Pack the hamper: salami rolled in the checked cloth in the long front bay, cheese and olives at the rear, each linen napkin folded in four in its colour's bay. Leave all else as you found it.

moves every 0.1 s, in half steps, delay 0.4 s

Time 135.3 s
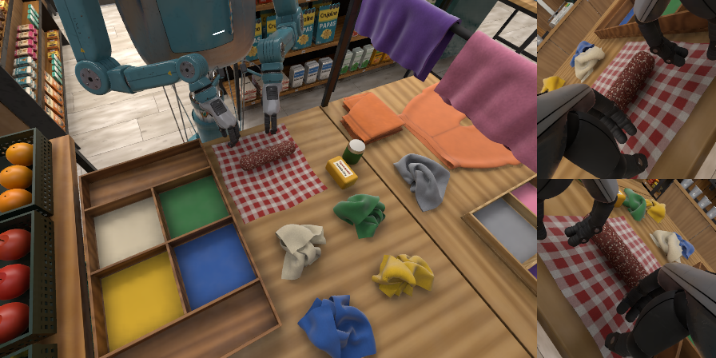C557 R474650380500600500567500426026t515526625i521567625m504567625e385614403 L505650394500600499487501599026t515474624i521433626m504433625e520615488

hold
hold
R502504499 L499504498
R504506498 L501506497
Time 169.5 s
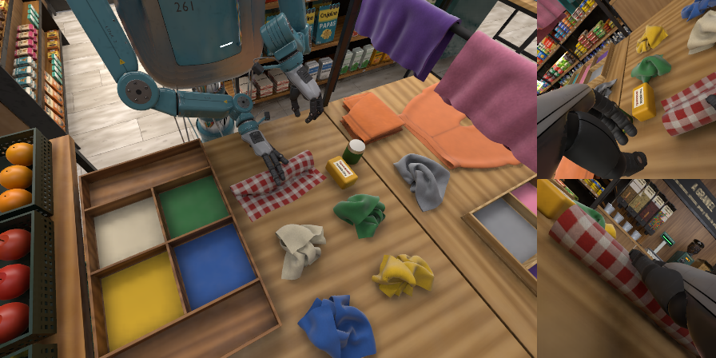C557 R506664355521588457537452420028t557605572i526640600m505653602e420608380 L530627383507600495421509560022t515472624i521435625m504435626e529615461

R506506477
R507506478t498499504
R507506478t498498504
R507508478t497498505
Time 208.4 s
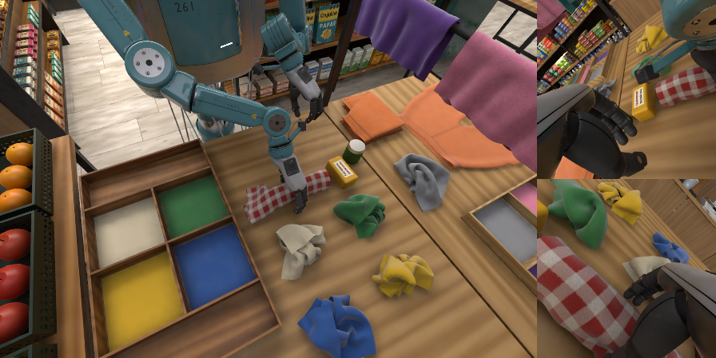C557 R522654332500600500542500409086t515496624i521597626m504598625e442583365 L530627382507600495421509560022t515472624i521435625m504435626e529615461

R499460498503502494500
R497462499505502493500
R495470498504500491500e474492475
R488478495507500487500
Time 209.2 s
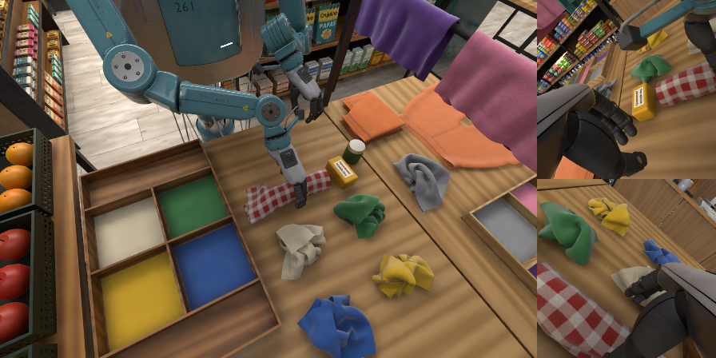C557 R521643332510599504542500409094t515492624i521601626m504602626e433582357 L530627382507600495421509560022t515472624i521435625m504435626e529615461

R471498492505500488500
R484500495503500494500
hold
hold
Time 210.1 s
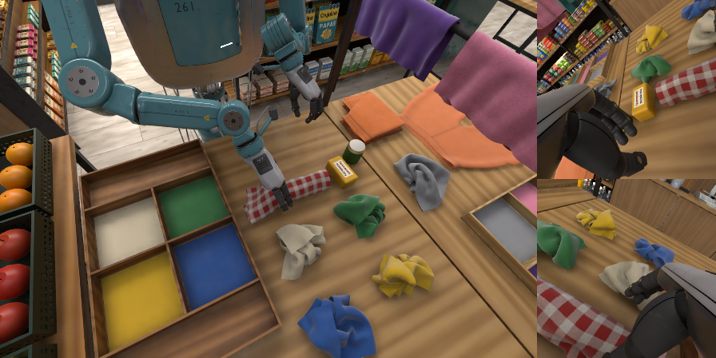C557 R512641329526596512541500409094t515492624i521601626m504602626e416585351 L530627382507600495421509560022t515472624i521435625m504435626e529615461

R517500507 L516500510 B500490500
R523498510e522494502 L522500511 B500488500
R524498512e522494504 L526500511 B500487500
R524500512e524496508 L526500511 B500486500
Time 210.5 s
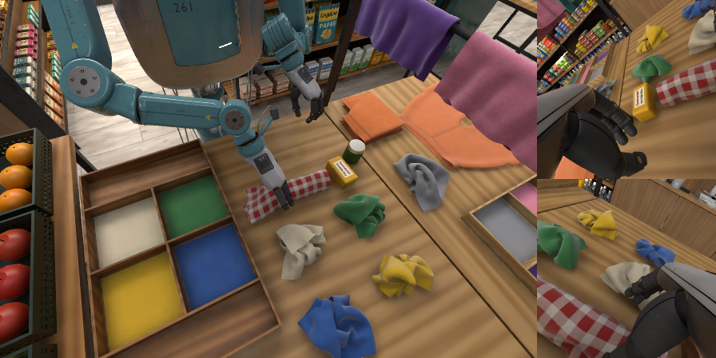C557 R512641329526596512541500409094t515492624i521601626m504602626e416585351 L531627383507600495421509560022t515472624i521435625m504435626e528614462

R527500513 L526500511 B500486500
R529500512 L527500513 B500486500
R526500511 L527500513 B500486500
R523500510 L523500510 B500487500
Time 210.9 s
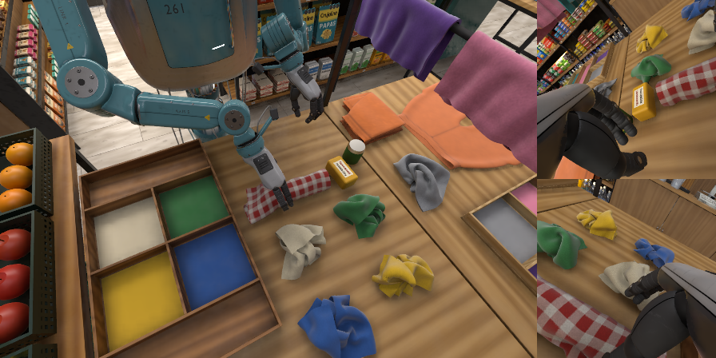C557 R512641329526596512541500409094t515492624i521601626m504602626e416585350 L530627382507600495421509560022t515472624i521435625m504435626e526613463

R521500509 L521500509 B500488500
R520500508 L518500509 B500490500
R515500508 L515500508 B500492500
R509500504 L512500505 B500495500
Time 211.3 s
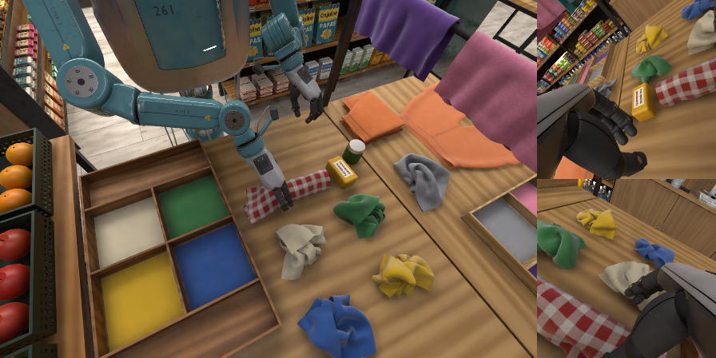C557 R512641329526596512541500409094t515492624i521601626m504602626e416584350 L530627382507600495421509560022t515472624i521435625m504435626e524612464

R506500503
hold
hold
L500500500
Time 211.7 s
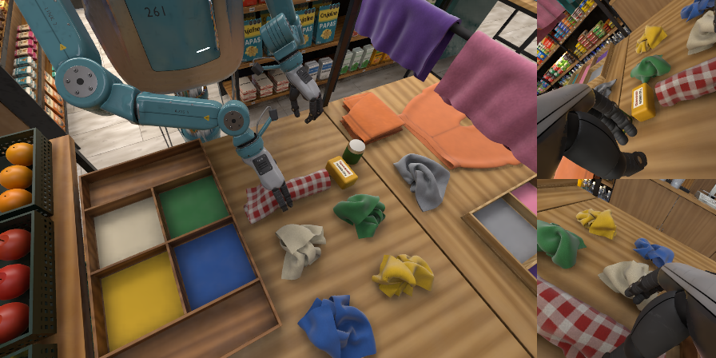C557 R512641329526596512541500409094t515492624i521601626m504602626e416584350 L530627382507600495421509560022t515472624i521435625m504435626e522611465

hold
hold
hold
Le487506500
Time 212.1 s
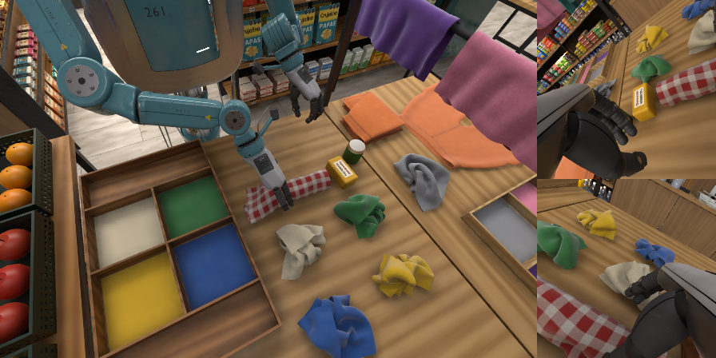C557 R512641329526596512541500409094t515492624i521601626m504602626e417584350 L531627382507600495421509560022t515472624i521435625m504435626e522611465

Le463516499
Le444520497
Le436520495
Le443516494
hold
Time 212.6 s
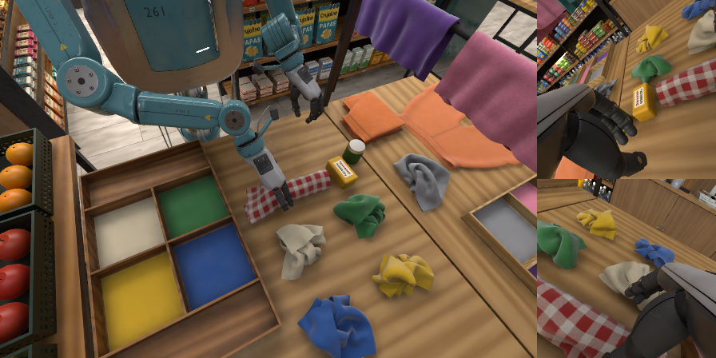C557 R512641329526596512541500409094t515492624i521601626m504602626e417584350 L531627382507600495421508560022t515472624i521435625m504435626e519612465

hold
hold
L498502488499504503500t500506500i500494500m500494499
L498504474497510504500t500512500i500489500m500488499
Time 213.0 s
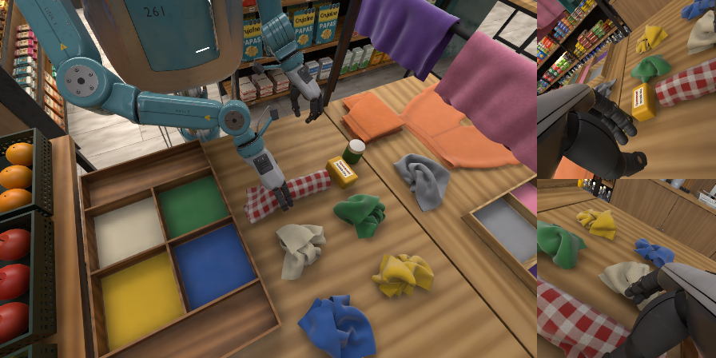C557 R512641329526596512541500409094t515492624i521601626m504602626e417584350 L530627382507600495421508560022t515472624i521435625m504435626e509615464

L498508461495516507500t500516500i500484500m500484500
L498510449494520510500t500517500i500483500m500483500
L501512445495520512500t500518500i500483500m500483500
L503512444495520512500t500518500i500483500m500483500
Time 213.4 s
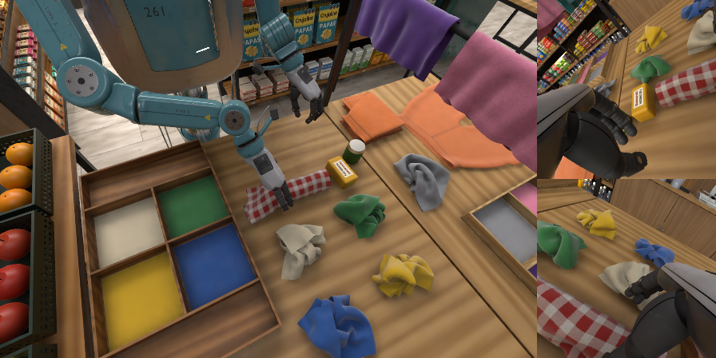C557 R512641329526596512541500409094t515492624i521601626m504602626e417584350 L530627381506600495422508562028t515475624i521431625m504432625e509616463

L504514446492522511500
L506514447492522511500
L511516447495520512500
L513516448495518512500
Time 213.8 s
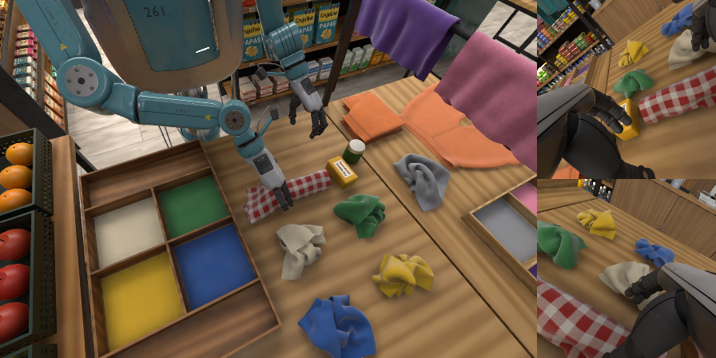C557 R512641329526596512541500409094t515492624i521601626m504602626e417584350 L530630370498600491431505572071t515496624i521410626m504410625e512615457

L514518450495516512500
L516520449497516511500
L519520450497516511500
L520520451496516509500
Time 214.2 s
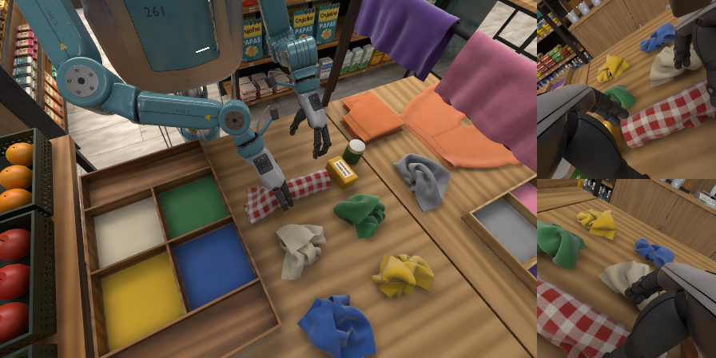C557 R512641329526596512541500409094t515492624i521601626m504602626e417584350 L531633358487599488442502582089t515506624i521401626m504401625e517613450

L518518461495512507500
L513514473497508506500
L508506485497504504500
hold
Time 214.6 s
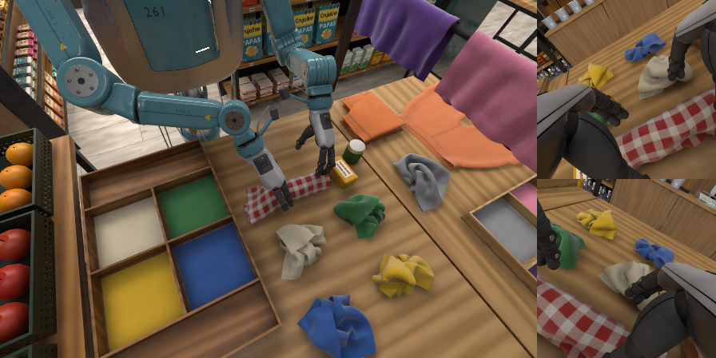C557 R512641329526596512541500409094t515492624i521601626m504602626e417584350 L534637348479597488452500587089t515506624i521401626m504401625e521611444

hold
hold
R500506500 L500508500
R498514501 L500516500
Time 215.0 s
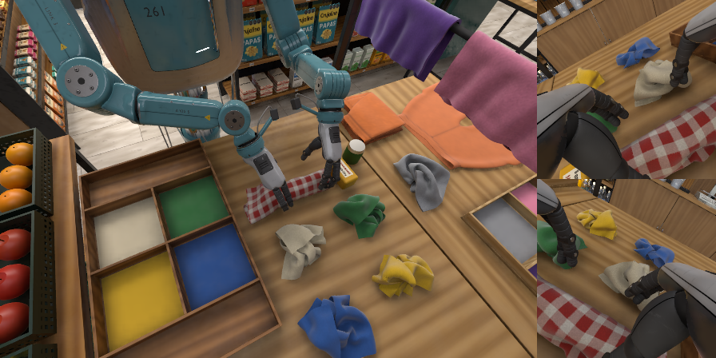C557 R512641329526596512541500409094t515492624i521601626m504602626e417584350 L537640342474596487458500591089t515506624i521401626m504401625e523609439

R499522503 L500524500
R499526503 L499530498
R499530503 L499534498
R499530503e502502504 L501534497
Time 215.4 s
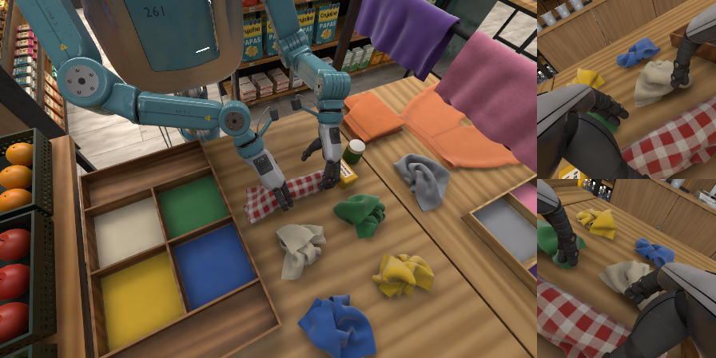C557 R512642329526596512541500409094t515492624i521601626m504602626e417585351 L537641342474596487458500591089t515506624i521401626m504401625e523609439

R497530504e504496500 L501534497
R498528501e503500505 L499532498
R498522501e503504505 L499526498
R498518501e500504504 L500518500
